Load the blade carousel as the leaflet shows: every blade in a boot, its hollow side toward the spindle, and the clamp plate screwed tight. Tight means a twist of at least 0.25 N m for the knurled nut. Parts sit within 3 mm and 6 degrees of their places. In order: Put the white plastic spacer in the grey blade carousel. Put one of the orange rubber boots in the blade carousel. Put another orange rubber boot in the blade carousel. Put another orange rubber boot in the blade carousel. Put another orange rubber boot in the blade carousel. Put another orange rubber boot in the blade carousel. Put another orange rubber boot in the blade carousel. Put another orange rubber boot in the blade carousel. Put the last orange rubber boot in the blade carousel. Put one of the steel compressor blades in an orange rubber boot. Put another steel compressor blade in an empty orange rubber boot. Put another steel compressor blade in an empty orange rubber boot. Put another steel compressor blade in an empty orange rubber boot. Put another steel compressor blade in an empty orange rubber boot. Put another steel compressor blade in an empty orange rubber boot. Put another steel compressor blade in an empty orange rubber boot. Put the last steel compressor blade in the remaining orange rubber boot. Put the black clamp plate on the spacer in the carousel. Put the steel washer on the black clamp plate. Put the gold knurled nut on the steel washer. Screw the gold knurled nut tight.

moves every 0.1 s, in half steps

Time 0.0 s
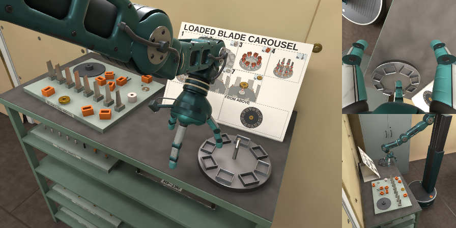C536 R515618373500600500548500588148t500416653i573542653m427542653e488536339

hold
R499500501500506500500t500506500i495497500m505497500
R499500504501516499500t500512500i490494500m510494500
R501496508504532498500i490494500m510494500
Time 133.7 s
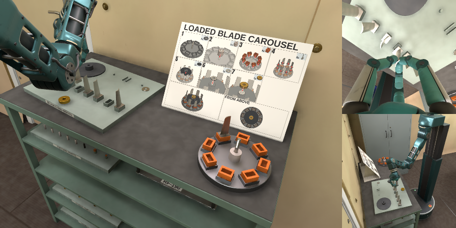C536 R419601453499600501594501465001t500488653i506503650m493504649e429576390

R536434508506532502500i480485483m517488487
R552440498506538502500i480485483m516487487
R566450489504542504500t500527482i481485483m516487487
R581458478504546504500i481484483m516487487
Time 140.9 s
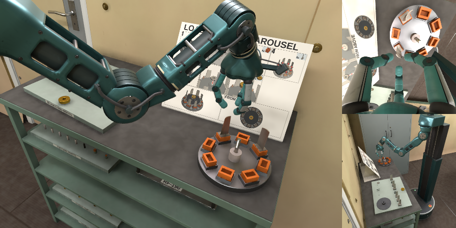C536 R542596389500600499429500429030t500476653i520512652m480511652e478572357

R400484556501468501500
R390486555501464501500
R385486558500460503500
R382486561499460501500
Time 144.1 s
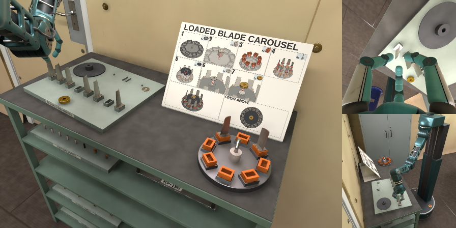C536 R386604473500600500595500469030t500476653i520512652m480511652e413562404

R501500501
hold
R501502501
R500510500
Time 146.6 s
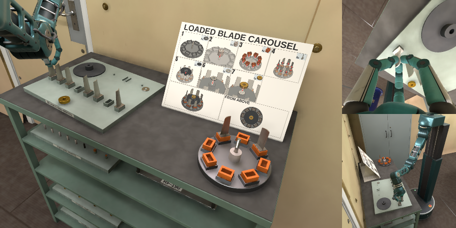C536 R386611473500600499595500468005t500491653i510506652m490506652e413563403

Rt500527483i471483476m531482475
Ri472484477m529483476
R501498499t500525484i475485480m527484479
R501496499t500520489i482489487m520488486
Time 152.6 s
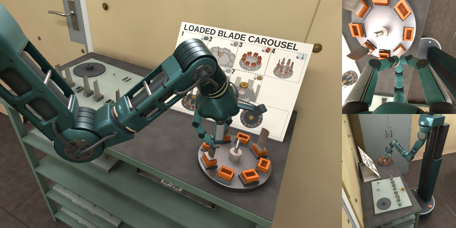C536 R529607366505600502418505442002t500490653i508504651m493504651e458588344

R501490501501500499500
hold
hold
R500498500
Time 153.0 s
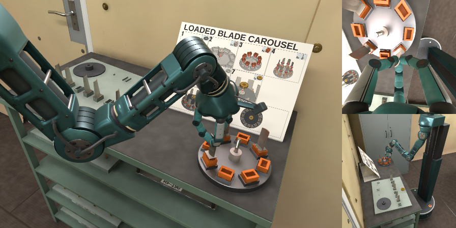C536 R529607365505600502418506442002t500490653i508504651m493504651e458587344

hold
R500500500501500501500
R497504500
R497508500
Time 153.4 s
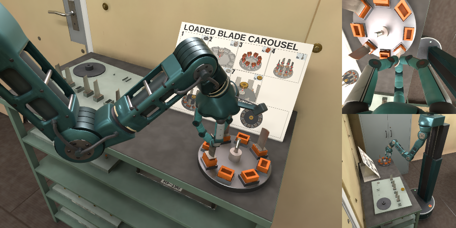C536 R529607365505600503418505443002t500489653i508504651m493504651e458587344

R497512500
R499510501
hold
hold
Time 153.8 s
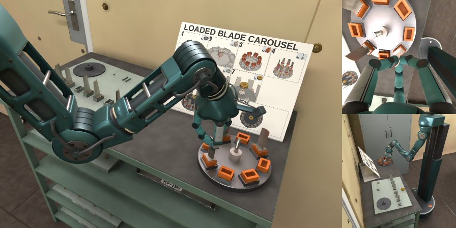C536 R529609365505600503418505443002t500489653i508504651m493504651e457588343

Rt500527483i475485480m526485479
Rt500514493i487492491m513492491
R500500500t500499500i500500501m501500500
R499500499i501501500m499500500
R500498497t500499500i502501500m499501500
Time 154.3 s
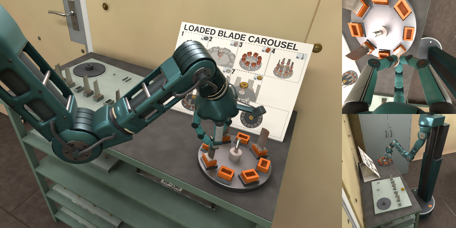C536 R528609365505600503418506442005t500487654i509505651m492505652e457588343

Rt500499499i502501499m498501499
R500494500t500498499i503502499m497502499
R500484500t500491499i509505501m491505500
R497474503t500489499i511506501m489506501
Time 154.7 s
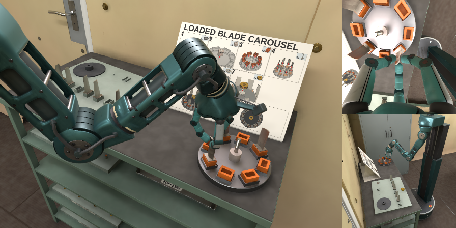C536 R528606365505600503418506442016t500482653i514508651m487508651e458588343

R488472513499496501500t500492500i508505502m492505502
R478472528499490501500t500497500
R462476543499484501500
R447478551499480501500
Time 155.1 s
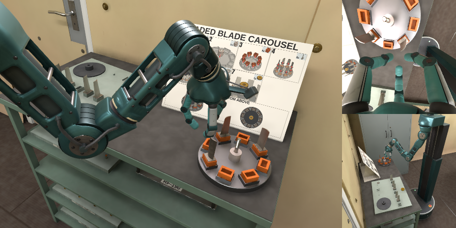C536 R522601372504600502424504436030t500476653i520512652m480511653e459587346

R431484559499474501500
R422488564499472501500
R412490569497470503500
R404492573497466503500
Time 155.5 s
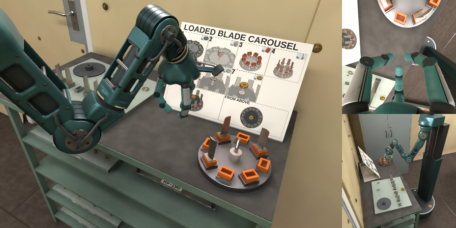C536 R504598386503600501439503421030t500476653i520512652m480511653e453589351

R401492576500464503500
R397494577500462503500
R395498583500462503500
R395502586499462504500
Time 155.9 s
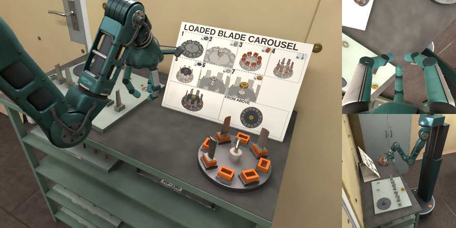C536 R482597403502600501464501407030t500476653i520512652m480511653e445590356

R398502586500462503500
R400500583500462503500
R403502580500462503500
R407506578500464503500
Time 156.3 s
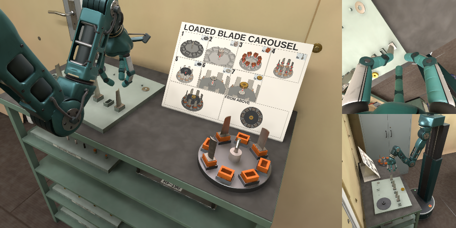C536 R463597418501600500488500401030t500476653i520512652m480511653e439589364

R414510573501468501500
R422514567501470501500
R428516557501474501500
R438516546501478501500
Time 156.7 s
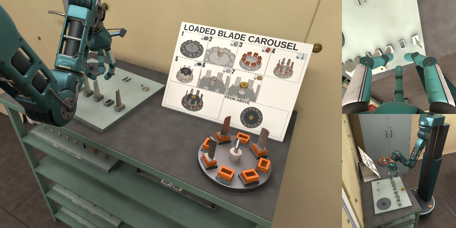C536 R444601434500600500512500401030t500476653i520512652m480511653e433588370

R448518537501482501500
R461518529501486501500
R480512517
R495504506
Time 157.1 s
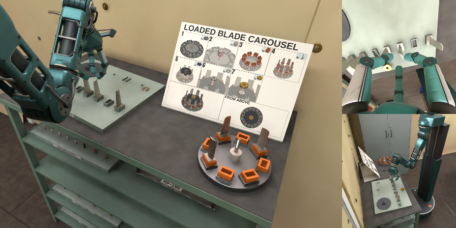C536 R437604439500600500520500402030t500476653i520512652m480511653e430588371

hold
hold
R501508499
R504516498
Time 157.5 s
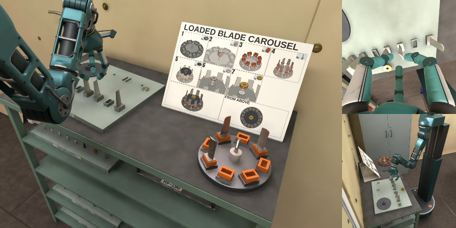C536 R437605439500600500520500402030t500476653i520512652m480511653e430588371

R503524497500502500500
R501528499
R500524500
R500516503
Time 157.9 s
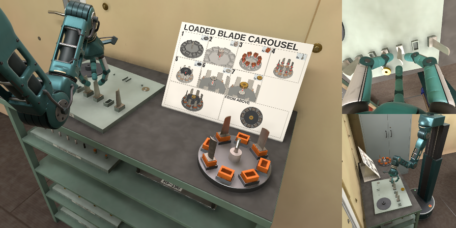C536 R437610439500600500519500402030t500476653i520512652m480511653e430589368

R500508503
R500502500
hold
hold
R500500500t500503500i498499500m503498500
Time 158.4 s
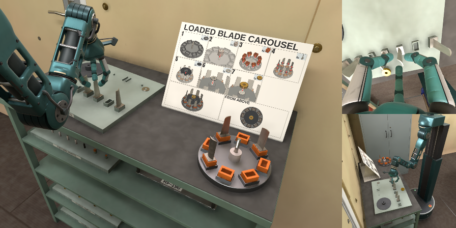C536 R437610439500600500519500402030t500476653i520512652m480511653e429589367

Rt500506500i496498500m505497500
Ri496497500
Rt500506500i496497500m505497500
Rt500506500i495497500m505497500
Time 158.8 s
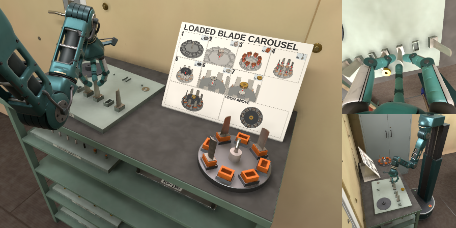C536 R437611439500600500519500402018t500483653i516509653m486508653e429589367

Rt500506500m505497500
Rt500506500i495497500m505497500
Rt500506500i495497500m505497500
Rt500506500i499500500m505497500
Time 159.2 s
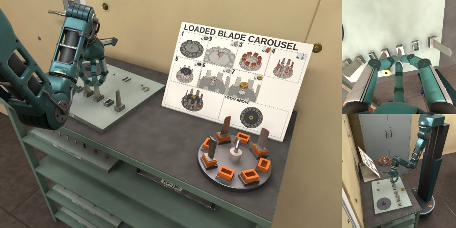C536 R437610439500600500519500402007t500490653i512507654m491505653e429589367

Rt500500499m506497499
Rt500509494i486492492m512493492
Rt500517489i474485483m521488484
Rt500518490i474485482m520489484
